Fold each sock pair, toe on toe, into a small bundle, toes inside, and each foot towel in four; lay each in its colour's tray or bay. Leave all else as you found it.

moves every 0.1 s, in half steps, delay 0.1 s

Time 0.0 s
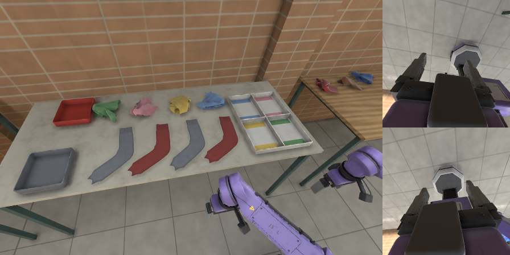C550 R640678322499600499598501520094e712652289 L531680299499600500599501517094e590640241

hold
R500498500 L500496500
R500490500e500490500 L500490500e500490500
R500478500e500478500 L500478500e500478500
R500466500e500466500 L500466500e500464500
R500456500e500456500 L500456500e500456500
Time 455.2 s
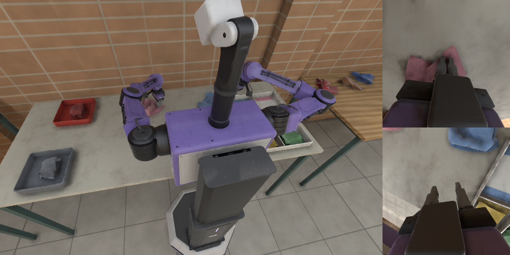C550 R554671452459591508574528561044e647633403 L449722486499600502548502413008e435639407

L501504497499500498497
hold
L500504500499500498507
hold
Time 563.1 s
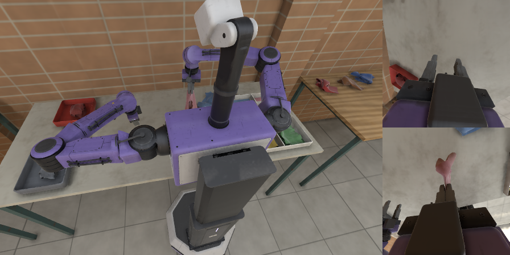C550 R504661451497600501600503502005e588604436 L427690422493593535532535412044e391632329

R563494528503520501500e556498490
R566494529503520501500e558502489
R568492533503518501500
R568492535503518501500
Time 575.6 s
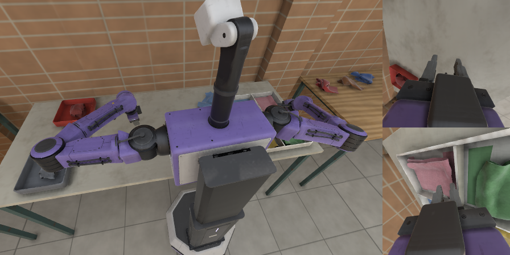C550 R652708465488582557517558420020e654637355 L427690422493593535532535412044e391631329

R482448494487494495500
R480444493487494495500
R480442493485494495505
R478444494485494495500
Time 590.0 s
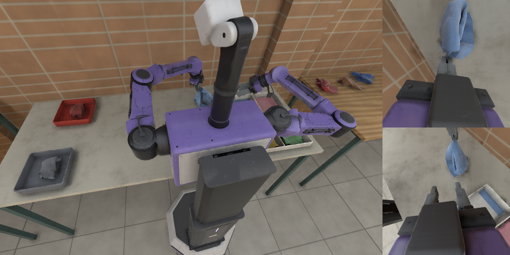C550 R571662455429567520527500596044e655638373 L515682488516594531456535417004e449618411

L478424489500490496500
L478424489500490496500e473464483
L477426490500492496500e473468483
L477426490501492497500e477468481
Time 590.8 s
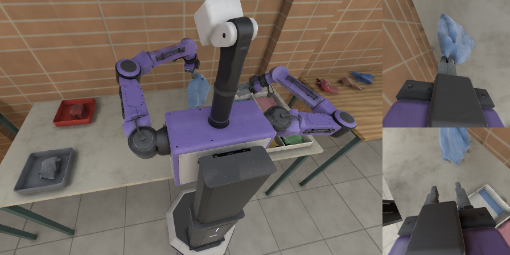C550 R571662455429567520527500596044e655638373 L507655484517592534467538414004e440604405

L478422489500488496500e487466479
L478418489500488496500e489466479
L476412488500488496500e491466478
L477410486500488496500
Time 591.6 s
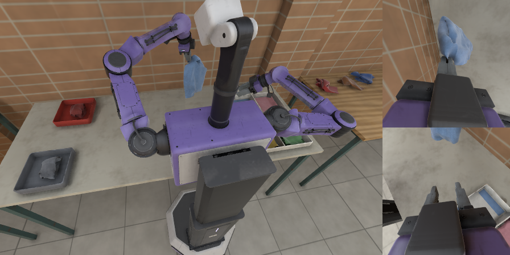C550 R571662455429567520527500596044e655638373 L499626479517591538482540410004e436592396

L474418485500488496500e501474480
L478420488500488496500e504478483
L480426489500488494500
L484434492500488496500
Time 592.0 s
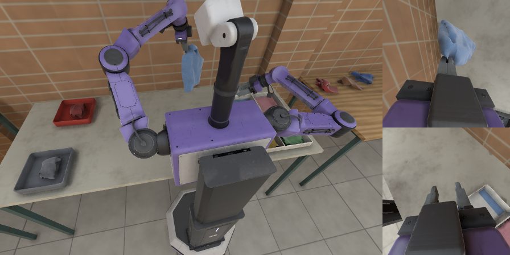C550 R571662455429567520527500596044e655638373 L495611477517590539490541409004e436587392

L485444491500488496500
L487454490500488496500
L490466491500488496500
L491478495500488496500
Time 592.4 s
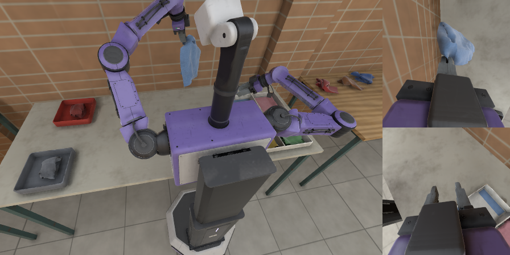C550 R571662455429567520527500596044e655638373 L493600475517590540497541409004e438583390

L495488498500492496500
hold
hold
hold
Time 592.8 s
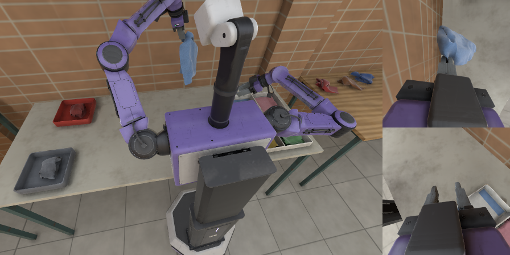C550 R571662455429567520527500596044e655638373 L491598474517589541503542409004e438581388

hold
hold
hold
hold
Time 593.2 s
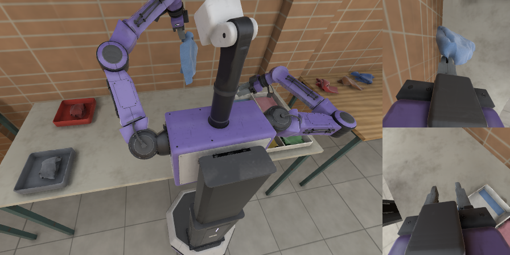C550 R571662455429567520527500596044e655638373 L492598474517589541503542409004e438581388

hold
hold
hold
hold
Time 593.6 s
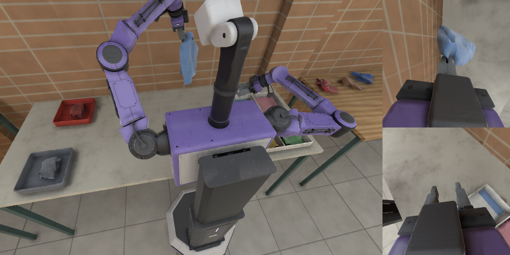C550 R571662455429567520527500596044e655638373 L491598474517589541503542409004e438581388

hold
hold
hold
hold
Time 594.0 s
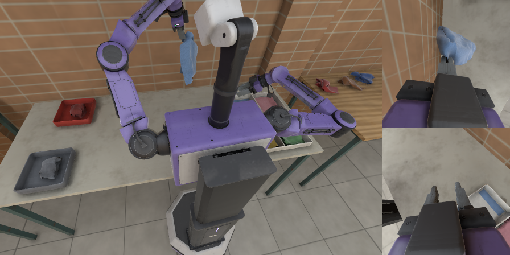C550 R571662455429567520527500596044e655638373 L491598474517589541503542409004e438581388

hold
hold
hold
hold
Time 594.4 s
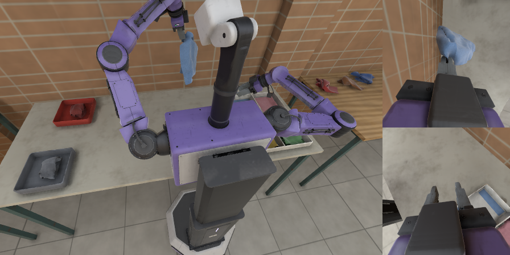C550 R571662455429567520527500596044e655638373 L491598474517589541503542409004e438581388

hold
hold
R493502499501500502500 L500500500498488496500
R484502498502500506500 L498500501496476491500
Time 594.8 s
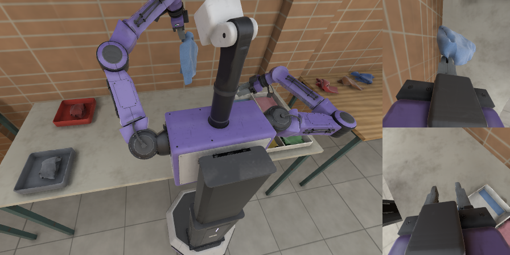C550 R571662455429567520527500596044e655638373 L491598474517589541504541409004e438581388

R477504497503500507500 L498500501495468487500
R473506498502500510500 L497500499497466486500
R469506498502500510500 L497498497497464486500e500494494
R465506499502500510500 L497498497497464486500
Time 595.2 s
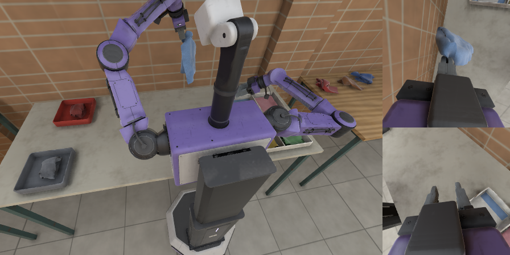C550 R567663454426564520527500596044e655638373 L491598475516589542523538411004e438580387

R461508501504500509500 L496498500495464487500
R460510501503500507500 L496500500495466487500
R458510502504500509500 L496500500495466487500
R460508501504500509500 L495500498497466486500
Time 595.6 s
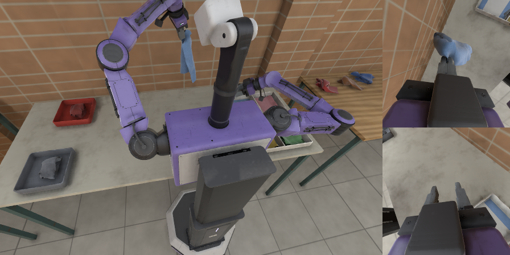C550 R560664455422559521527500596044e655638376 L490598474514589543545533417004e439579386

R459508500502500510500 L497500497497466486500
R462508498502500510500 L497500499497466486500
R462508498504500509500 L497500499495466487500
R463508500504500509500 L498498501495464487500
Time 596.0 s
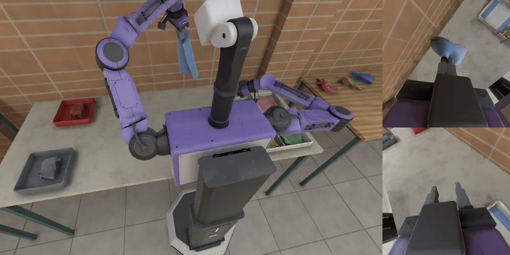C550 R553666455419554522527501596044e654636379 L490598474512589544564527428004e439577384

R463508500504500509500 L497498499495464487500
R463508500502500510500 L497500499497464486500e505494496
R464508497502500510500 L497498499497466486500
R467508498503500507500 L496500500497466486500
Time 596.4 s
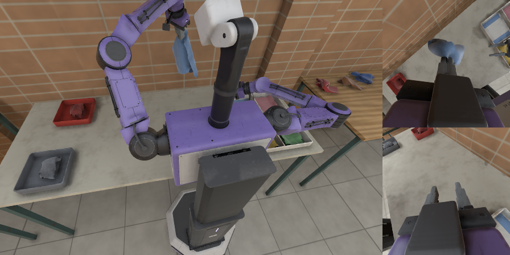C550 R547667455416549523526500596044e654635383 L489598474510589544580519443003e441575383

R470508500503500507500 L496498500494466485500
R474508500504502509500 L496500500494466485500
R478506500502500510500 L497498499495466487500
R480504499502500510500 L496498500497464486500
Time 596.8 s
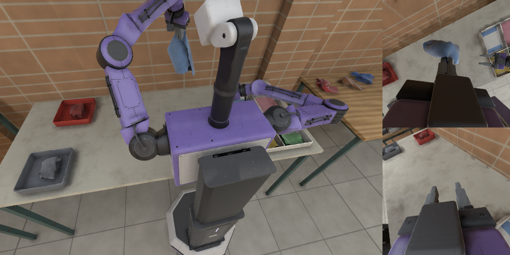C550 R541669455413544524527500596044e653634388 L488598474508590542592509462003e443574382

R487502501504500509500 L496498500497464486500
R491500499504500509500 L497500499497464486500
L497500499495466487500
L499500498495466487500
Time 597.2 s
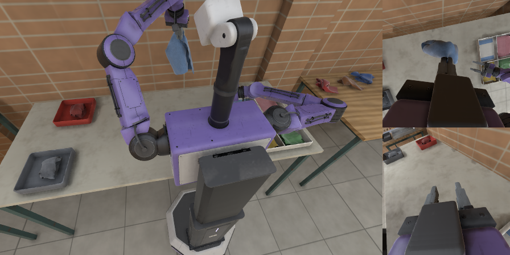C550 R539669455411539524526500596044e652633389 L488598474507591542599501483003e445572380

R501500502 L497500499495466487500e508496499
L499500498497466486500
L499500498497466486500
L499500498497466486500
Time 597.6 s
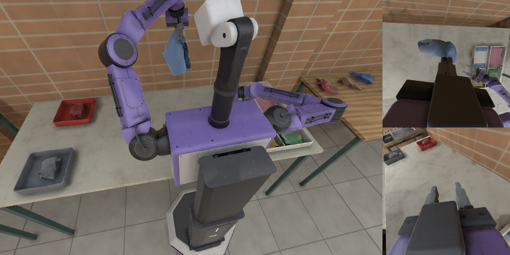C550 R539669455411539525526500596044e652633389 L488598473505591541600492504003e446571380

L502498499496476491500
hold
hold
L498500501
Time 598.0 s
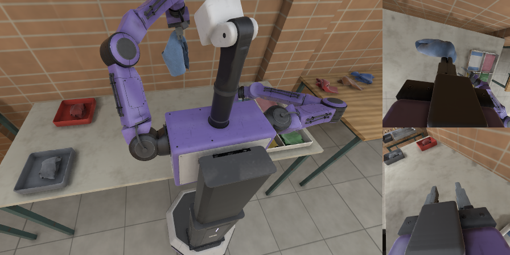C550 R539669455411539525526500596044e652633389 L488598473505592540598488515003e448571380

hold
hold
hold
hold
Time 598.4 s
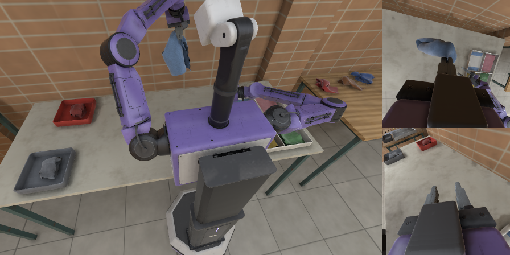C550 R539669455411539525526500596044e652633389 L488598473505592540598488515003e448571380

hold
hold
hold
hold
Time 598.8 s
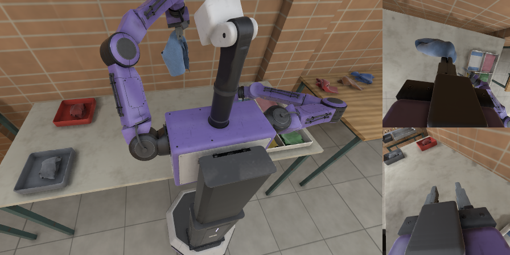C550 R539669455411539525526500596044e652633389 L488598473505592540598488515003e448571380

hold
hold
hold
hold
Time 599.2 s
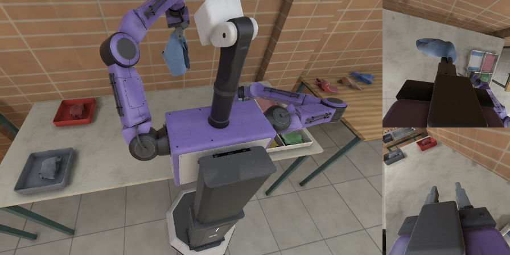C550 R539669455411539525526500596044e652633389 L488598473505592540598488514003e448571380

hold
hold
hold
hold
hold
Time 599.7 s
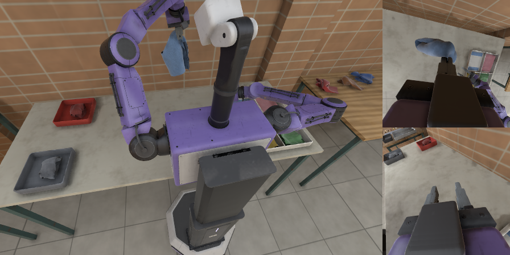C550 R539669455411539525526500596044e652633389 L488598473505592540598488514003e448571380

hold
hold
hold
hold
hold
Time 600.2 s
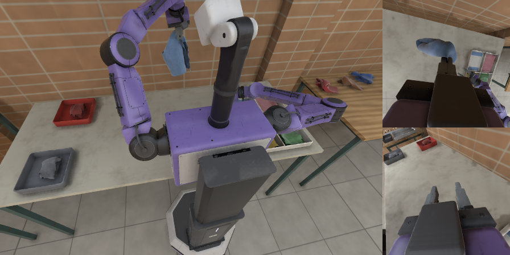C550 R539669455411539525526500596044e652633389 L488598473505592540598488514003e448571380

hold
hold
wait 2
R497498499500502500500 L503506492501494497500
R494498500 L509512485500486496500
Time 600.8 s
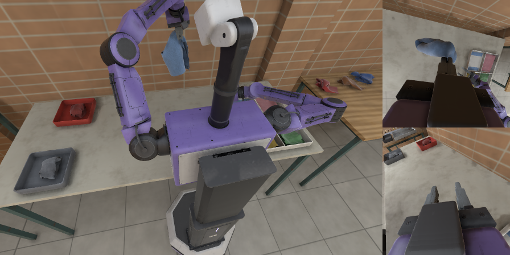C550 R539669455411539525526500596044e652633389 L488598473505592540598488514003e448571380

R492496501500504500500 L513518479500482494500
R490496502499502498503 L517520473498482494500
R491494504499504498500 L518522471497482493500
R489494505499504498495 L522522469497482493500e497490482
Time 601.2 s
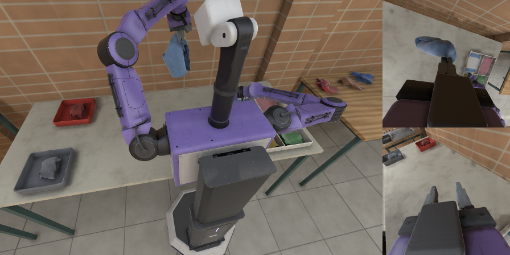C550 R538669455412539526528500596047e652633390 L490601470504592540596486523003e448569377

R489494505 L521522467497482493500
R487496505500502500500 L521522467497482493500
R485496506500502500500 L520522466498482494500
R485496506500504500500 L522524465500482494500
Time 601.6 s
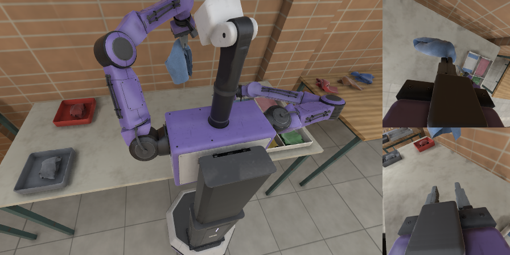C550 R536668456412540527530500595042e651632392 L494604465504592539592482534003e447567373

R486496508 L522526465500482494500
R486494508499504498503 L522526465497480493500
R486494508 L522526465497482493500e498496486
R485494506499504498496 L523526467497482493500e491500495
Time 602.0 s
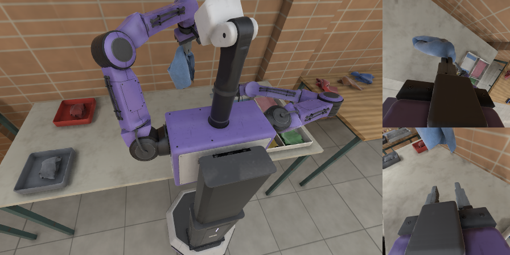C550 R534667457413540529532500595044e650630396 L498609459503592539587479544003e449564368

R486496508 L522524469497482493500e485504500
R487494505500504500500 L521522472498482494500e488504503
R490494506 L520520475498482494500e490502502
R491496504500504500500 L518518475498482494500e496502500
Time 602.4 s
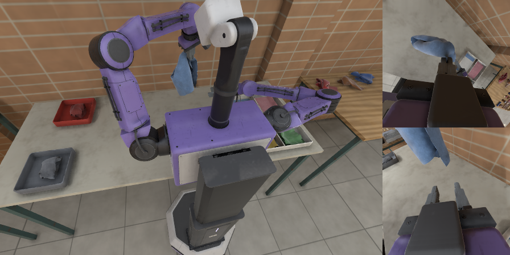C550 R531666459414541531534500594040e649629399 L502613453502593538581476554003e447564367

R491498504499504498500 L516514481499480492500e497500499
R493498503499504498503 L511512485499480492500e497502499
L507508491499482492500e496502502
R498498501501502497495 L503506492498484494500e497502503
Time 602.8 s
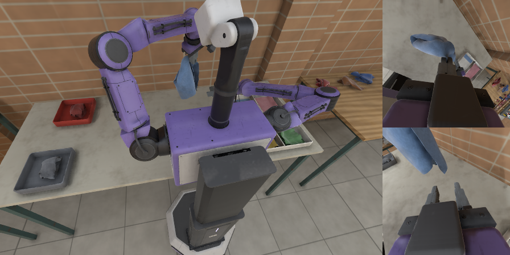C550 R530666459415541532536500593043e648627401 L505616450502593537573473563003e446565367

L503504497498488496500
R500500500500502500500
R500500500 L500500500
hold
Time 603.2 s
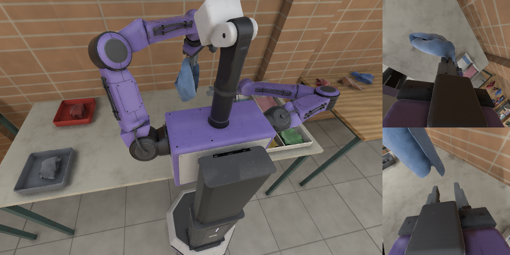C550 R529665459416542533537500593038e648627401 L505617449501593536567472569003e446565368

hold
hold
hold
hold
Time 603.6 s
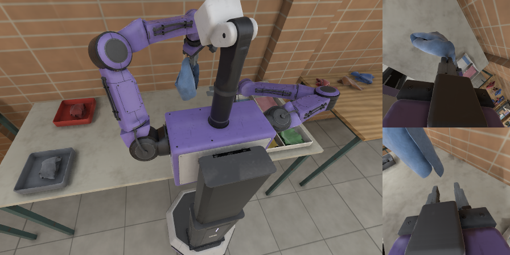C550 R529665459416542534537500593038e648627401 L505617449501593536567472569003e446565368

hold
hold
hold
hold
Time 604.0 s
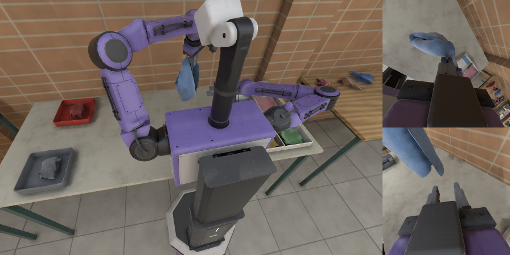C550 R529665459416542534537500593038e648627401 L505617449501593537567472569003e446565368

hold
hold
hold
hold
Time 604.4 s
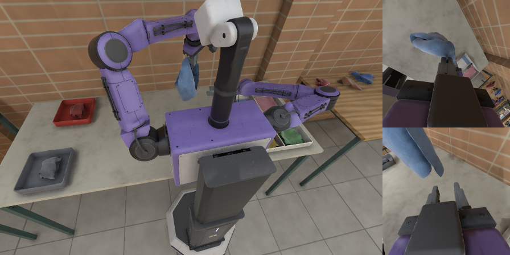C550 R529665459416542534537500593038e648627401 L505617449501593537567472569003e446565368

hold
hold
hold
hold
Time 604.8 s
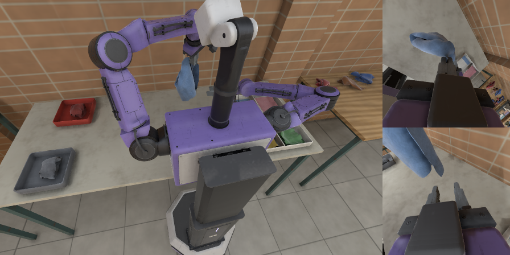C550 R529665459416542534537500593038e648627401 L505617449501593536567472569003e446565368

hold
hold
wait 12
R492500501
R486500502500502500503
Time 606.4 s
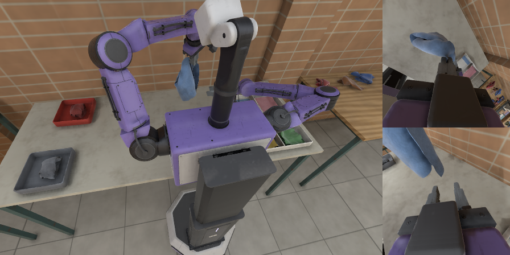C550 R529665459416542534537500593038e648627401 L505617449501593536567472569003e446565368

R477502503500504500500
R470502501500506500496
R466504501
R464504502500504500500
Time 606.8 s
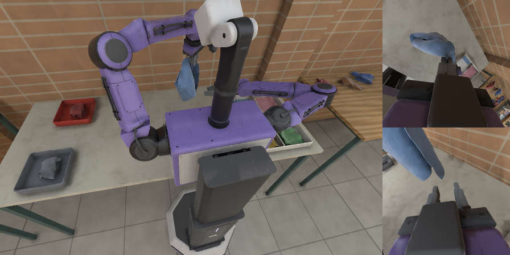C550 R525666460416542536539500592037e646626405 L505617449501593537567472569003e446565368

R465504504500504500500
R467504503500506500500
R469502504
R472502505500506500503
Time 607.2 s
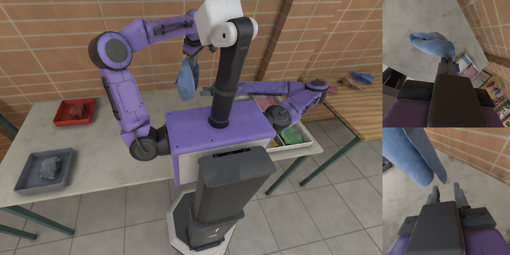C550 R519667460417542538542500591037e642627411 L505617449501593537567472569003e446565368

R473502509
R473506513500504500496
R472510516
R472516516500502500500
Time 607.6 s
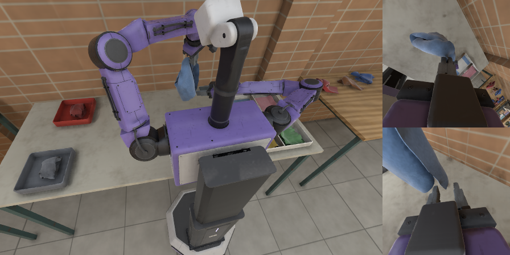C550 R514667462418542540544500590036e638628416 L505617449501593537567472569003e446565368

R472516516500504500500
R473516513
R479510511
R486508508501502502500
